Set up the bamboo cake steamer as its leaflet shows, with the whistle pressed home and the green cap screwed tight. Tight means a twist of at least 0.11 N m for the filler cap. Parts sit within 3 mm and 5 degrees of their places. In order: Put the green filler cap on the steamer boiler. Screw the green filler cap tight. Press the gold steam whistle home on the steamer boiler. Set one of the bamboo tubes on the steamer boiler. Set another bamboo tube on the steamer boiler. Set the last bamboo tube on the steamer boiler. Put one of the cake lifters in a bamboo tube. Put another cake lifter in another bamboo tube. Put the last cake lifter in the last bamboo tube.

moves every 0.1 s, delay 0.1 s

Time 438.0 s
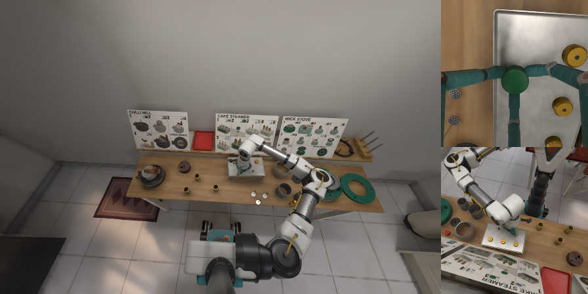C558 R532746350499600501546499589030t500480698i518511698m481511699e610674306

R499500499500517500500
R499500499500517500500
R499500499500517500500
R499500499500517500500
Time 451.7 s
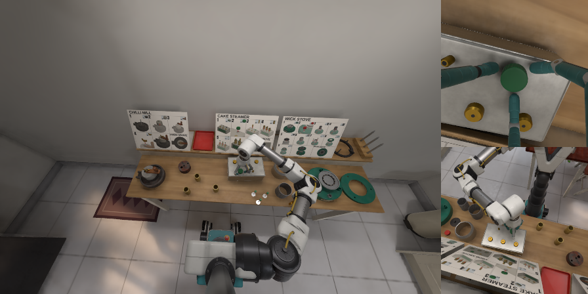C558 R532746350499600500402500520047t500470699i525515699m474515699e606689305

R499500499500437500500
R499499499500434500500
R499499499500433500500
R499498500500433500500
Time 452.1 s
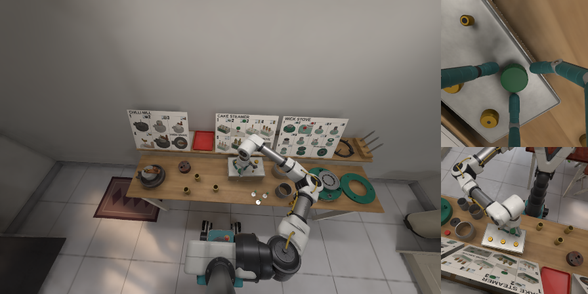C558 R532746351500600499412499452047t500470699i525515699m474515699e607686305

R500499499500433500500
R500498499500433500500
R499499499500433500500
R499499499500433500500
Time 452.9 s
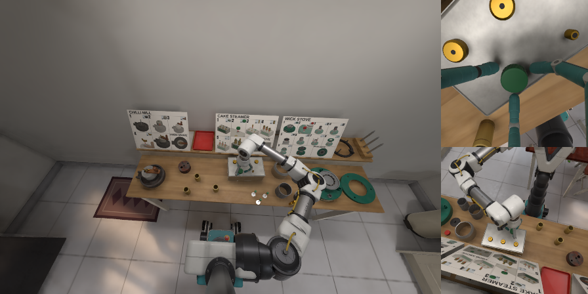C558 R532746350501600499545499411047t500470699i525515699m474515699e608682306

R499499499500433500500
R498498499500433500500
R498498499500433500500
R498499499500433500500
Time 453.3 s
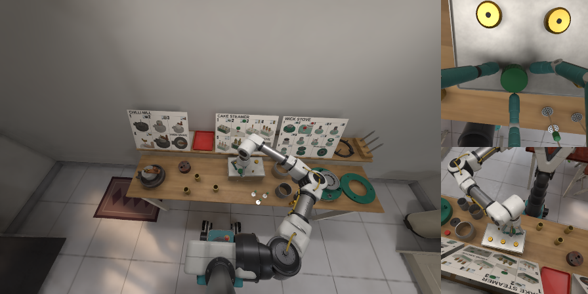C558 R532746350501600500594499467047t500470699i525515699m474515699e608680306

R499499499500433500500
R499499499500436500500
R499499499500443500500
R499499499500453500500
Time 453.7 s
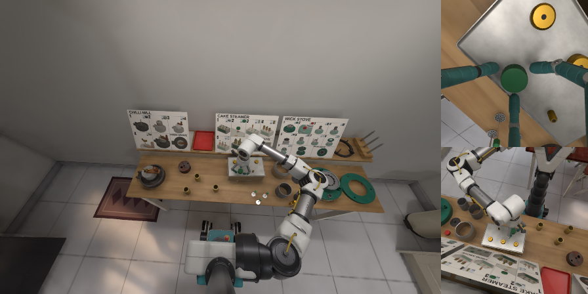C558 R532746350501600501592499540047t500470699i525515699m474515699e608678306

R499499499500465500500
R499499499500476500500
hold
R499499499500494500500
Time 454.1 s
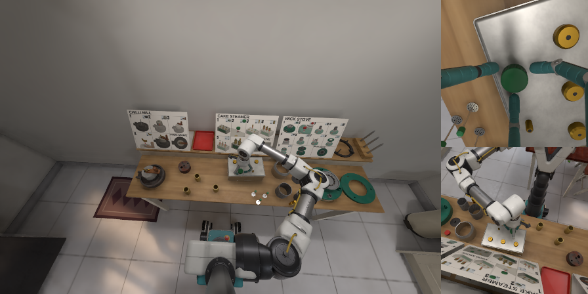C558 R532746350500600501569499572047t500470699i525515699m474515699e608677306

hold
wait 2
Rt500501500i500500501m501500500
Rt500507500i495497500m506497500
Rt500511500i490494500m510495500
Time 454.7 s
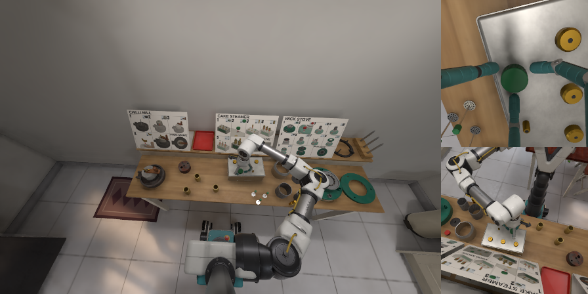C558 R532746350500600501567499574046t500471699i525515700m474515699e609677306

Rt500510500m509495500
Rt500504499i494496499m505497499
Rt500511496i486492494m514491494
R499499499t500518493i476486490m524486490
Rt500519493i476486490m524486490e502497499
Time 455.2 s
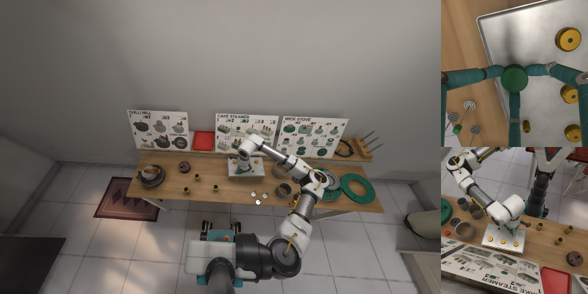C558 R532746350500600501567499574031t500478699i519511699m481511699e609677306

hold
Rm523485490
hold
hold
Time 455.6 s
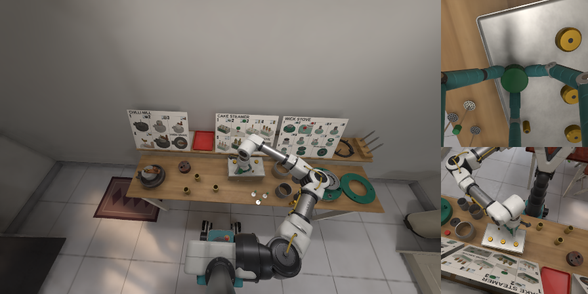C558 R532746350500600501567499574030t500479698i518511699m482511699e609676306

R499498499500501500500
R499499499500504500500
R499499499500507500500
R499500499500510500500
R499500499500511500500
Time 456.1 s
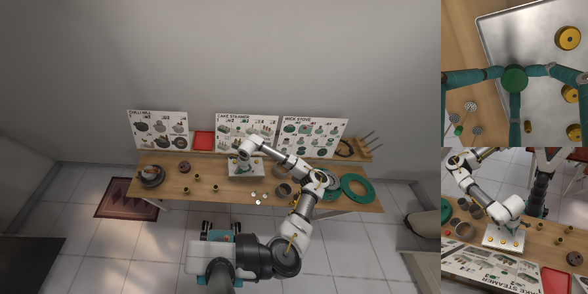C558 R532746350500600501570499572030t500479698i518511699m482511699e609676306

R499501499500512500500
R499501499500512500500t500517494m522484490
R499501499500512500500
R499501499500512500500
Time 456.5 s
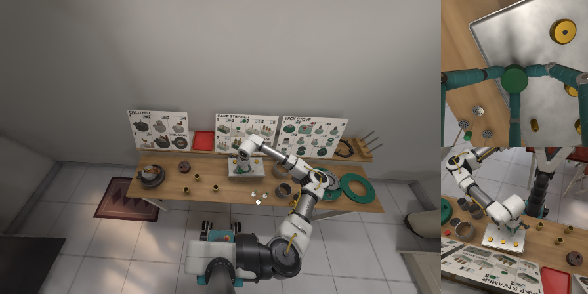C558 R532746350500600501578499562030t500479698i518511699m482511698e609677306

R499500499500512500500
R499500499500512500500
R499500499500512500500
R499500499500512499500
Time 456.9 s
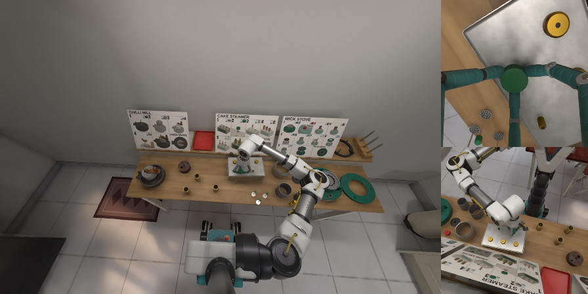C558 R532746350500600501586499551030t500479698i518511699m482511698e609677306

R499501499500512499500
R499500499500512500500
R499500499500512500500
R499500499500512500500
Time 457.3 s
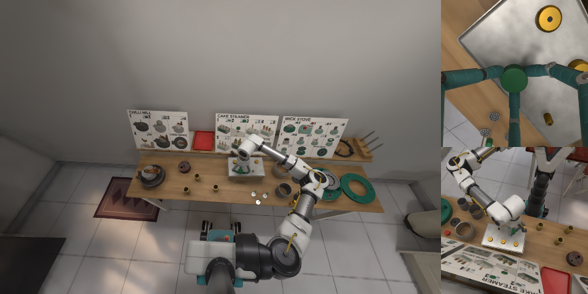C558 R532746350501600501592499538030t500479698i518510699m482511698e609677306

R499500499500512500500
R498500499500512500500
R499501499500512500500
R499500499500512500500
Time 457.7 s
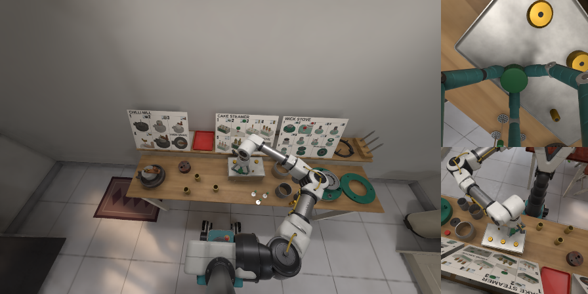C558 R532746350501600501597499525030t500478698i518510699m482511698e608678306

R499500499500513500500t500518495i478485490m521484491
R499500499500513500500
R499500499499512500500
R498500499499512500500
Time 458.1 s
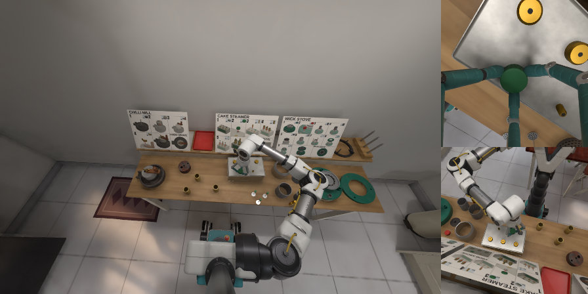C558 R532746350501600501599499511030t500478698i518510698m481510698e608678306

R498501499500512500500
R498500499500512499500
R498500499500512499500
R498500499500512500500
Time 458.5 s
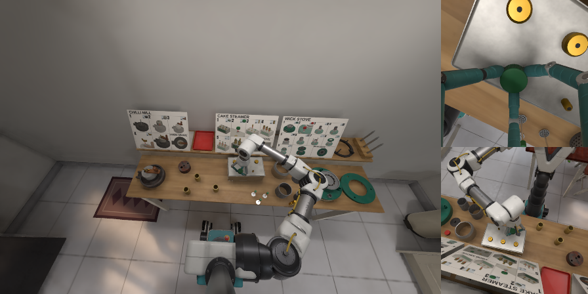C558 R532746350501600500600499497030t500478698i518510698m481510698e608679306

R498500499500512500500
R498500499500512500500
R498500499500512500500
R498500499500512500500
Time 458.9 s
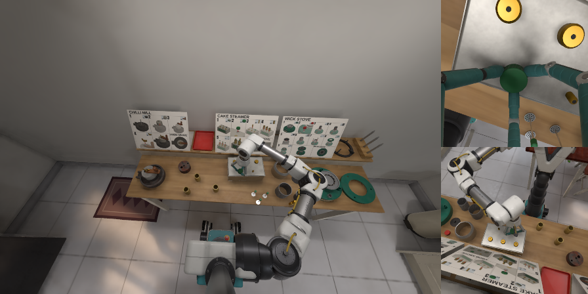C558 R532746350501600500599499484030t500478698i518510698m481510698e608679306

R498499499500512500500
R498500499500512500500
R498500499500512500500
R498500499500512500500
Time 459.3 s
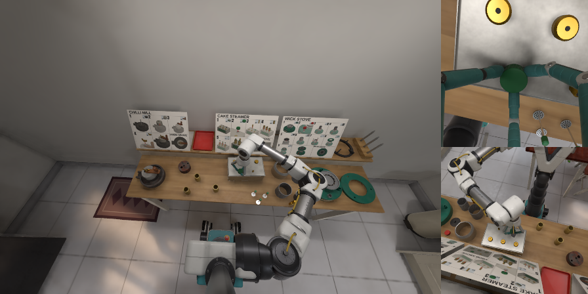C558 R532746350501600500595499470030t500478698i518510698m481510698e608679306

R498500499500512500500
R498500499500512500500
R498500499500512500500
R498500499500512499500
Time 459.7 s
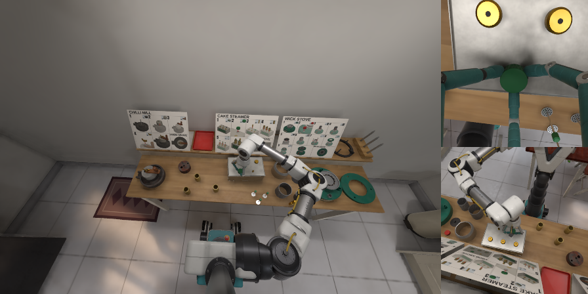C558 R532746350501600499590499457030t500478698i518510698m481510698e608680306

R498500500500512499500
R499500500500512500500
R499500500500513500500
R499500500500513500500
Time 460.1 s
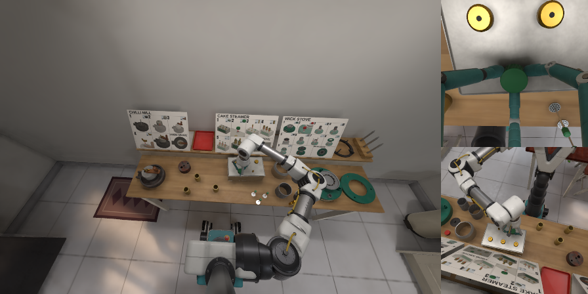C558 R531746350502600499584498445030t500478698i518510698m482511698e607680306

R499500500500513500500
R499500500500511500500i477487491m520482491
R499500500500509500500
R499500500501507499500
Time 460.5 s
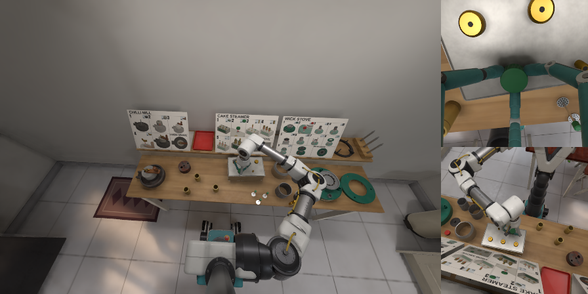C558 R532746350501600499575498434030t500478698i519509698m482511698e608681306

R499499500501505499500
R499500500500505500500
R499500500500504500500
R499500500500505500500i476488491m519481491
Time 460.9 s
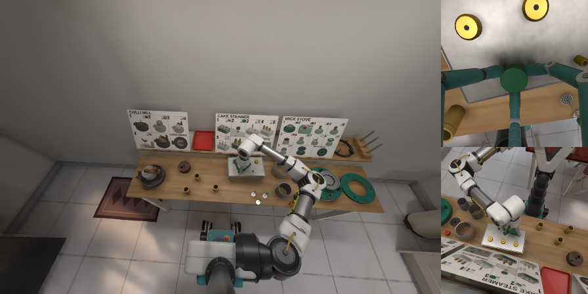C558 R532746350501600499571498429030t500478698i519509698m482511698e608681306

hold
R499499499500499500500
hold
hold
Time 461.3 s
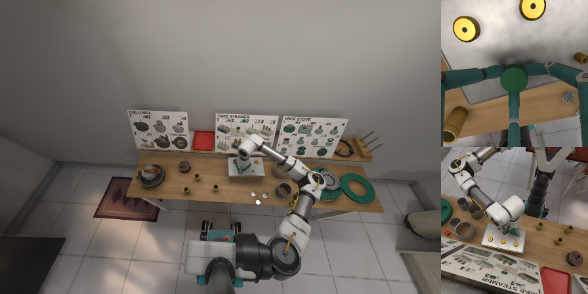C558 R532746350501600499568498427030t500478698i519509698m482510698e608681306

hold
hold
R499499499500502500500
R499499500500503500500
R499499500500503500500
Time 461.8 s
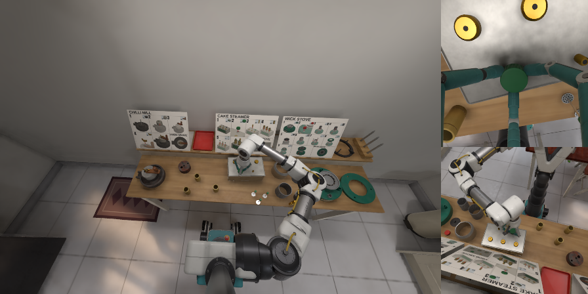C558 R532746350501600499570499428030t500478698i519509698m481509698e608681306

R499499500500503500500
R499499500500503500500i475489491
R499499500500504500500
hold
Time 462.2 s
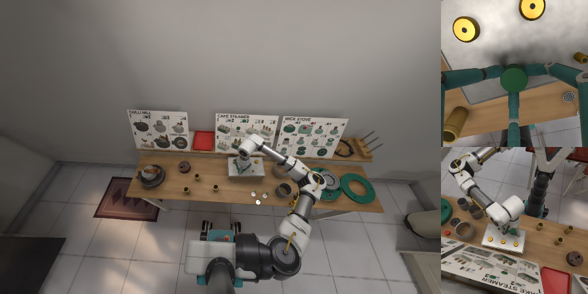C558 R532746350501600499568499426030t500478698i519509698m481510698e608681306

R499499499500500500500
hold
hold
hold
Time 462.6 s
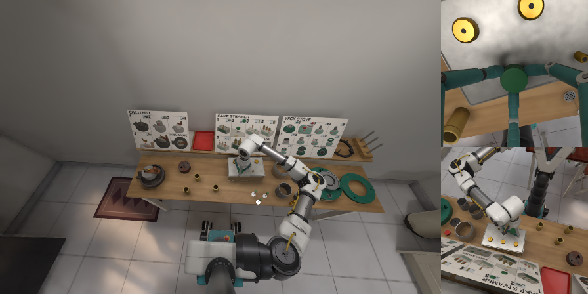C558 R532746350501600499567499426030t500478698i519509698m481509698e608681306

hold
Rt500514496i480491493m517486493
Rt500505499i492497498m506495498
Rt500499500i501500500m499500500
Rt500499500i501501500m499500500
Rt500498500i501501500m498500500
Rt500498500i501501500m498500500
Rt500497500i502501500m498501500
Rt500499500i502501500m498501500
Rt500499500i503502500m498502500
Rt500498501i502502501m498502501
hold
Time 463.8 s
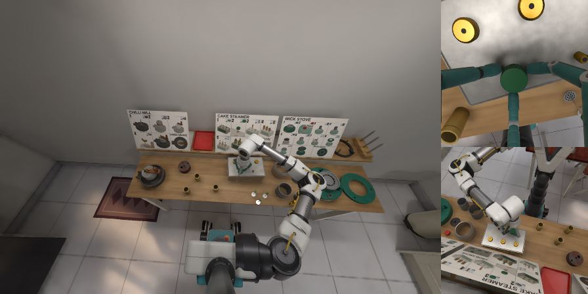C558 R532746350501600499567499426041t500474698i524512699m476512699e608681306

Rm499501501
Ri501501500m500501500
Rm500501500
hold
R499495499
R499487499
R501476498
R504465495
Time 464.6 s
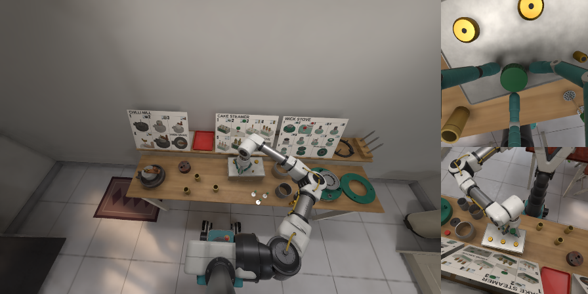C558 R532745350501600499567499426045t500472699i525514700m475514700e608681306

R512459490500503500500
R524459484500510500500
R536465479500516500500
R544474474500519500500
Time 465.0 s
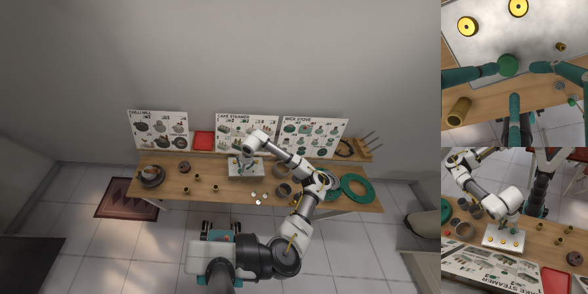C558 R536733348501600499564499423045t500472699i525514700m475514700e612676304

R550482471500520499500
R552489468500520499500
R553494467500520499500
R552498466500520500500
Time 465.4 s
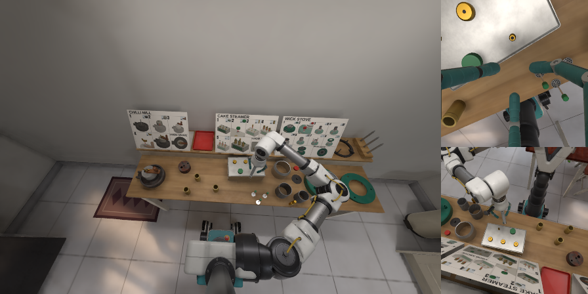C558 R551726339500600500545499411045t500472699i525514700m475514700e624672291

R553501466499521500500
R554503467499521500500
R554503468500521499500
R553505468500521499500
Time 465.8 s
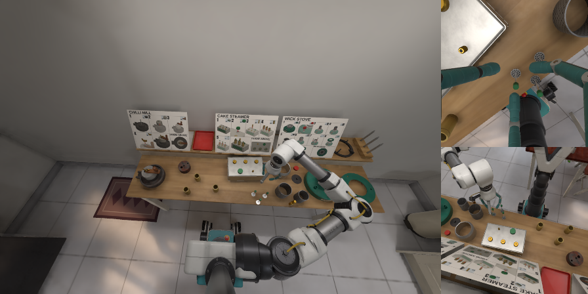C558 R569727329500600499523499403045t500472699i525514700m475514700e635669271

R552507468500520499500
R554509468500520499500
R554512468500520500500
R554514468500521500500
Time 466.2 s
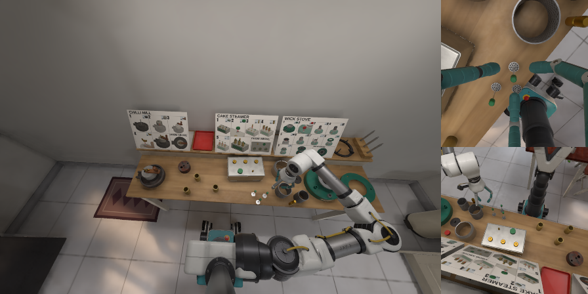C558 R587729319501600500500500400045t500472699i525514700m475514700e642664249

R551517468500519500500
R549520468500516499500e497479443
R544524471500511499500
R537528476
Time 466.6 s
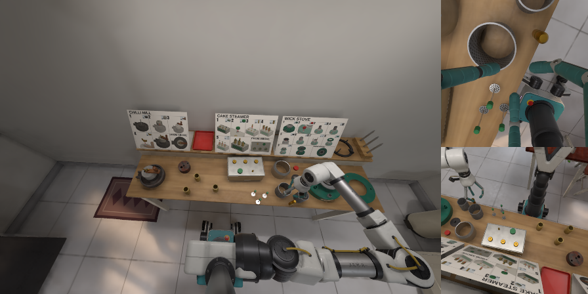C558 R607736308500600499476499403045t500472699i525514700m475514700e642655224

R529530482500503500500
R519528489
R510522494
R504513497
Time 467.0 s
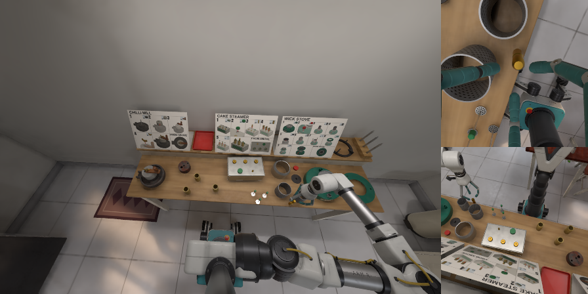C558 R616746303500600499472499404045t500472699i525514700m475514700e641654219

hold
hold
hold
hold
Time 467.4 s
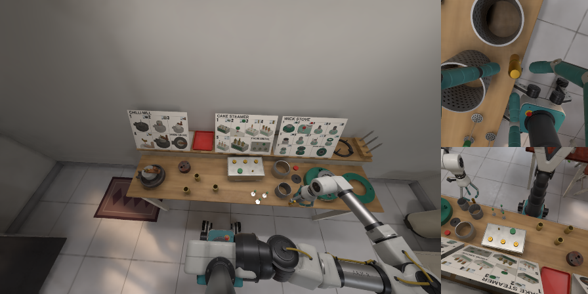C558 R617749303500600499472499404045t500472699i525514700m475514700e641653219

hold
hold
R498498500
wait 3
R499499499t500502500i498499500m502499500
R499501499t500505500i495498500m505497500
R499504498
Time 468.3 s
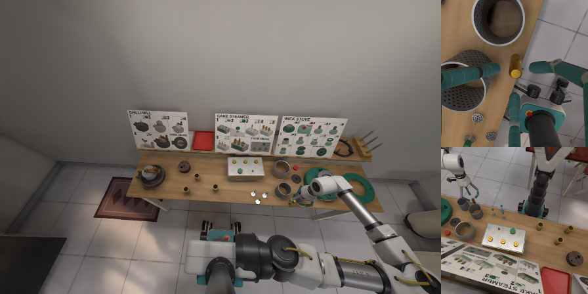C558 R617749303500600499472499404043t500473699i524514700m476514700e641654219

R499506498t500501500i498499500m502499500
R499506498t500506499i492495498m508495498
R499506499t500501500i499499500m501500500
R499506499t500505499i494497499m506497499
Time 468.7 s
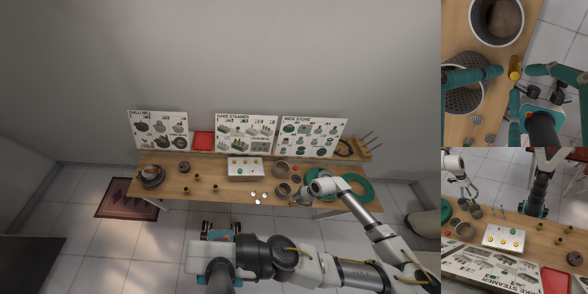C558 R617751302500600499472499404028t500479699i517510699m483510699e641654219

R499506500t500498501i503501501m497502501
R498505499
R499506499
R499506499i501501500
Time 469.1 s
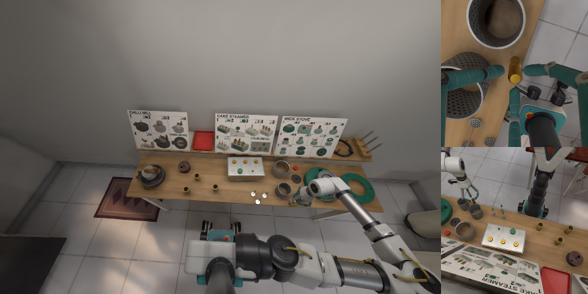C558 R617754303500600499472499404031t500478700i519510699m482511699e641654220

R499506499m499500500
R499506499
R499507499
R499506499
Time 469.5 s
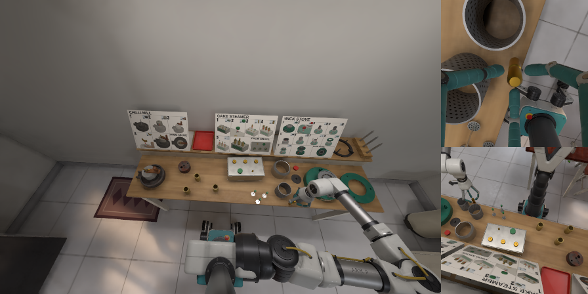C558 R617756302500600499472499404032t500478700i519511699m481511700e641654221

R499506499
hold
hold
hold
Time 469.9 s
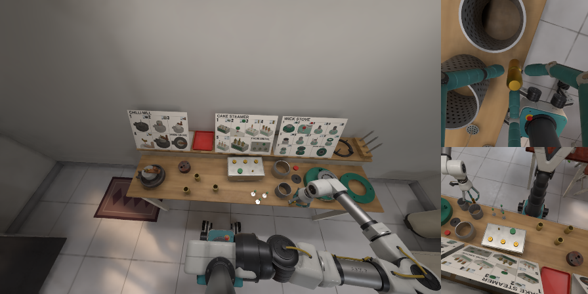C558 R617758302500600499472499404032t500478700i519511699m481511700e641655221

hold
Rt500505500i496498500m504498500
R498499499t500511500i491495500m509495500
Rt500503499i497498499m503498499
Rt500510497i488493496m513493496
Rt500518493i478487490m523487490
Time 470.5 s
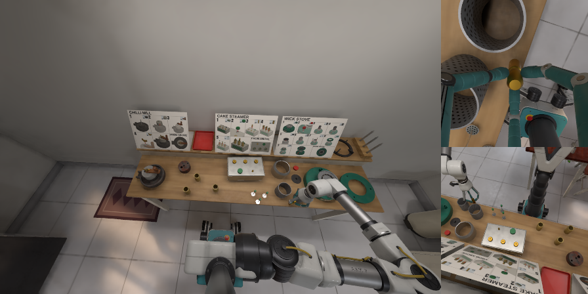C558 R617758302500600499472499404019t500485700i514508700m486508700e641655222

Rt500525490i469483486m531482486
Ri470483486
Rm529483486
Rt500522492
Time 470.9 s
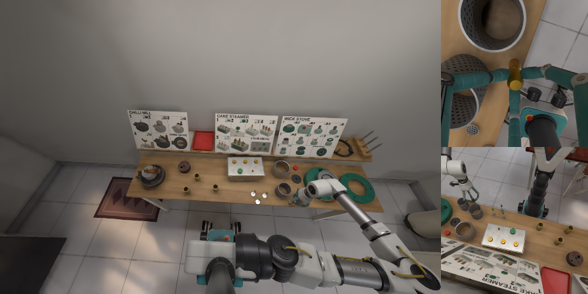C558 R617758302500600499472499404015t500488698i512508698m488507699e641655222

hold
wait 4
R498491499
R497483499
R497471499
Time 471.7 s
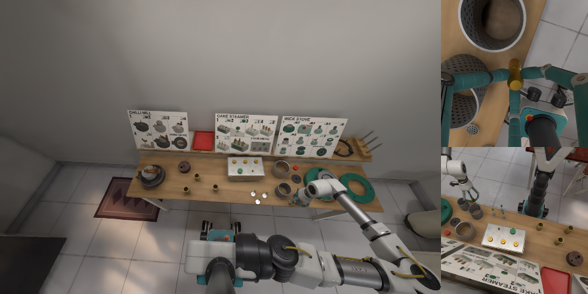C558 R617758302500600499472499404015t500488698i512508698m488507699e641654221

R498462499
R497453500
R495446502e498499492
R493443504
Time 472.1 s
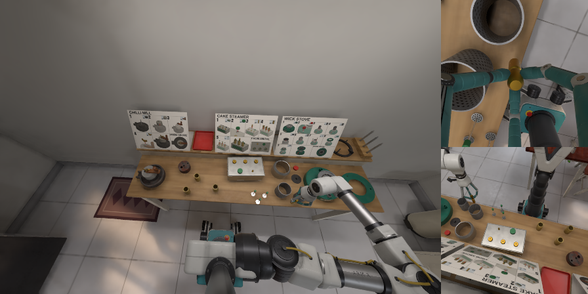C558 R617747302500600500472500404015t500488698i512508698m488507699e641653219

R489443507
R482446511499501500500
R474452516499502499500t500521492i470482485m530483485
R466461522499504500500
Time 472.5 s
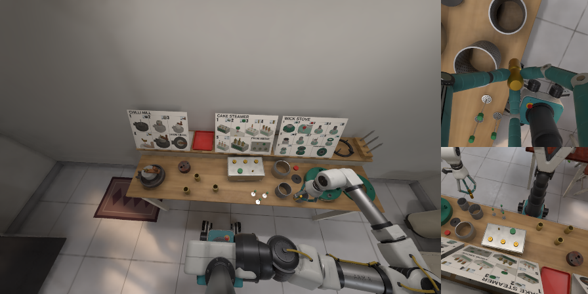C558 R614728304500600500472500404015t500488698i512508698m488507699e641653219

R462470527499505500500
R459478531499506500500
R458483533500506500500
R456489535500506500500
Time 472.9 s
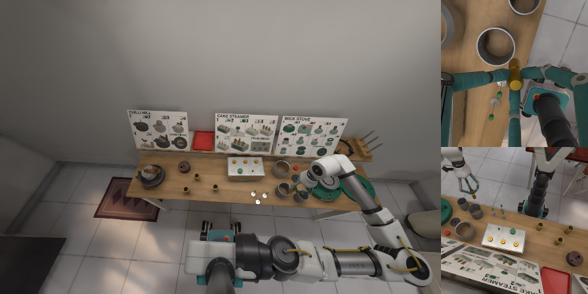C558 R602717313501600499467499406015t500487698i513507698m488507698e642658235

R454494535500506500500e492515561
R453498534500506500500
R453498533500506500500
R453499533500506500500
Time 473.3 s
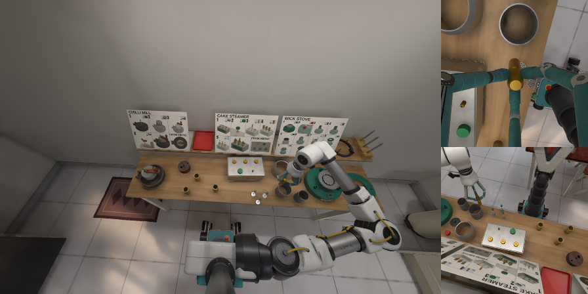C558 R588715324500600498461498408015t500488698i513507698m488507698e640664256

R454500532500506500500
R455502532500506500500
R456504531500506500500e477503545
R457508531500505500500
